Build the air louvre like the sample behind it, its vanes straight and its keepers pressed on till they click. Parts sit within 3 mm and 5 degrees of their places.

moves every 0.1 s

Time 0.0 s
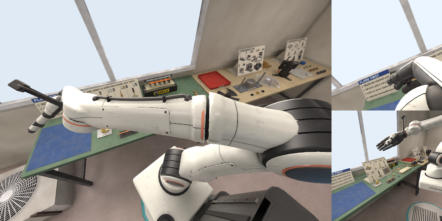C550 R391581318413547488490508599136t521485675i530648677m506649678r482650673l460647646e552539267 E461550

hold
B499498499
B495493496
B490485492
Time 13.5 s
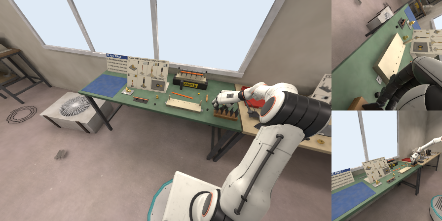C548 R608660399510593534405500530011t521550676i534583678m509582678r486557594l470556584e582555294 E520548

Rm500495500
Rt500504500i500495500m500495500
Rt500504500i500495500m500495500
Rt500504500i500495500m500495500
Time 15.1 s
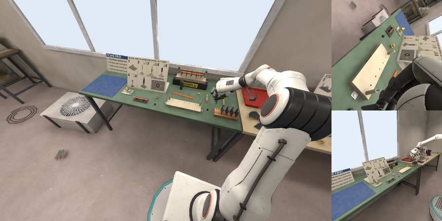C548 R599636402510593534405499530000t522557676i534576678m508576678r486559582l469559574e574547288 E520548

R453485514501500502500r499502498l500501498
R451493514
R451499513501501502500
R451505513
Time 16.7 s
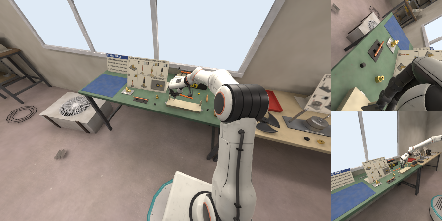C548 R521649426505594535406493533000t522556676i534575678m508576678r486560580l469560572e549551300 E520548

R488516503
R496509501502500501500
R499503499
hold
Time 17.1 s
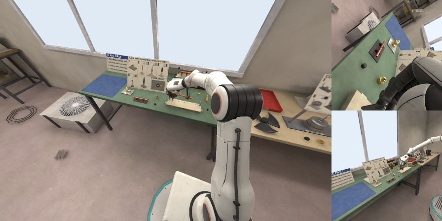C548 R518652427505593536406492533000t522556676i534575678m508576678r486560580l469560572e548552302 E520548

hold
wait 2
R502499499
hold
hold
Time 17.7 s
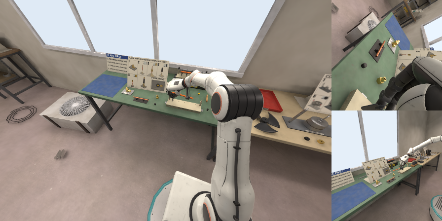C548 R519652427505593536406492533000t522556676i534575678m508576678r486560580l469560572e548552302 E520548

hold
R499502500499499498500
R499506502497499496500
R499508502
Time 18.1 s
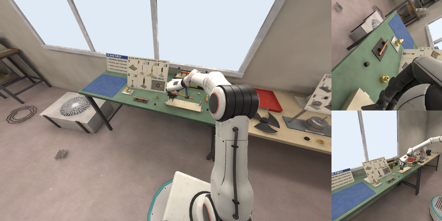C548 R519655428508594534405496532000t522556676i534575678m508576678r486560580l469560572e548554304 E520548

R500506500499500499500t500513496r500501499
R500505498
R500505499
R500508499
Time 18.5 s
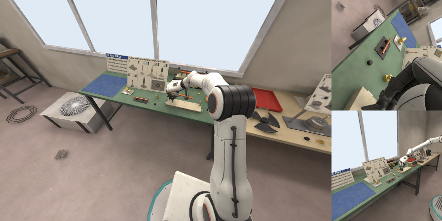C548 R518658428508594533405497532000t521556676i534575678m508576678r486561579l469560572e547555305 E520548

R501508499
R501504499
hold
R500499498
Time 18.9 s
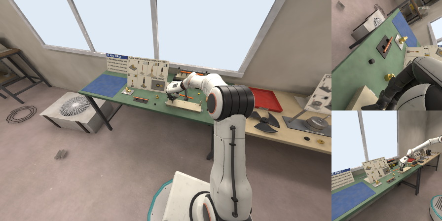C548 R518660428508594533405497532000t521556676i534575678m508576678r486561579l469560572e547556306 E520548

hold
Rt500510496i499496498m500494497
Rt500503499i500499499m500498499
Rt500499500i500501500m500501500
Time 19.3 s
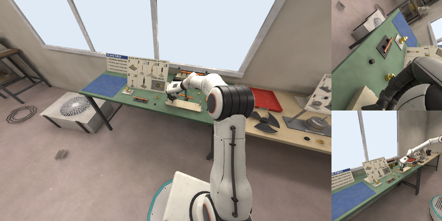C548 R518660427508594533405497532000t521555676i534576678m509576678r486561579l469560572e547556306 E520548

Rt500499500i500501500m500502500
Rt500499500i500502500m500502500
Rt500498500i500502500m500502500
Rt500494500i500507500m500506500r500499502l500499502
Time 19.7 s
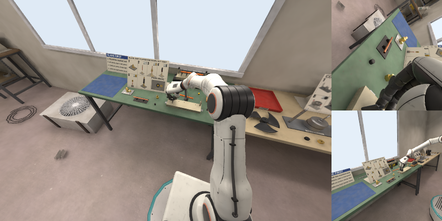C548 R518660427508594533405497532004t521553676i534579678m509579678r486561579l469560572e547556306 E520548

Rt500495500
Rt500497500r500497508l501497507
Rr500498506l502496506
R501497499l501498507
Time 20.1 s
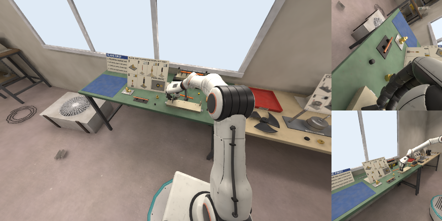C548 R518660427508594533405497532014t521549676i534584678m509584678r486558586l469556578e547556306 E520548

R504485498r500500503l501500505
R511474496l500501504
R527473491r500500503l501500503
R542482486500499499500r500500503
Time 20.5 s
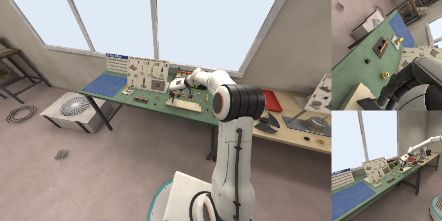C548 R526651425508594534405497532014t521549676i534584678m509584678r486558590l470556584e549552302 E520548

R550489484r500500503
R552492483r500500503
R553494483
R552495483499500499500
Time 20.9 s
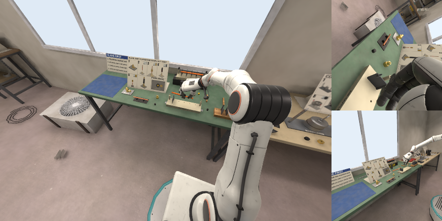C548 R548648418508594535405497531014t521549676i534584678m509584678r486558594l470556585e557548296 E520548

R553497483
R553498483
R552498484499500499500
R552498484
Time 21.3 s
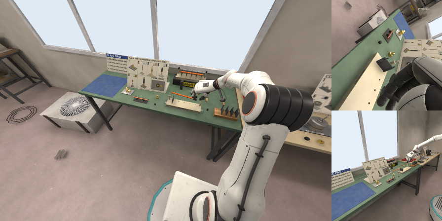C548 R570647411509593535405498531014t521549676i534584678m509584678r486558594l470556585e564547293 E520548

R552498483
R550499484499500499500
R549499484
R547499485500500498500
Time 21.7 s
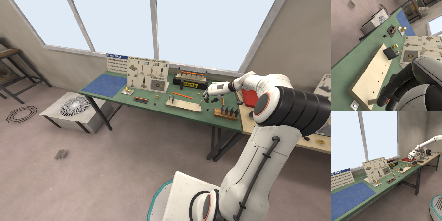C548 R591646404509593535405498530014t521549676i534584678m509584678r486558594l470556585e572548291 E520548

R545499485
R543500486499500499500
R542500487
R539501488499500499500
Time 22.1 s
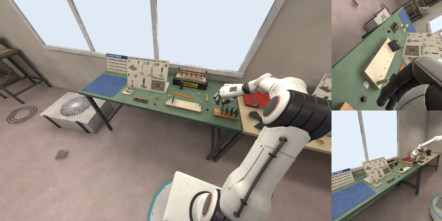C548 R607646399510593535405499530014t521549676i534584678m509584678r486558594l470556585e580551291 E520548

R531503490
R521505493500500499500
R511504496
hold
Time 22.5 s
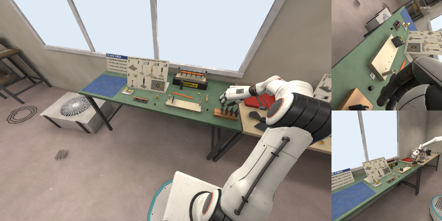C548 R617648396510593535405499530014t521549676i534584678m509584678r486558594l470556585e584553291 E520548

hold
hold
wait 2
R499499499
R498499499
